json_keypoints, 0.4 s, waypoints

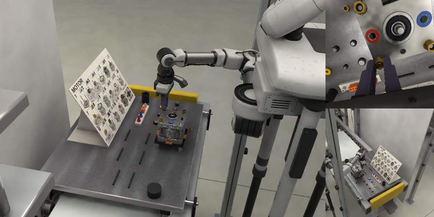R 550 -253 162, -1 0 -100, 19 98 0, 14. Base. Camera 451 971 965, 7 -83 -56, -99 -11 3
{"arm": {"points": [550.3, -252.4, 281.9, 546.5, -269.7, 162.0, 552.9, -236.0, 161.8]}, "base": [0.0, 0.0, 0.000]}

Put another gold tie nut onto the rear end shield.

{"arm": {"points": [549.3, -253.8, 278.5, 544.4, -262.7, 158.5, 553.9, -244.9, 158.5]}, "base": [0.1, 0.0, 0.000]}
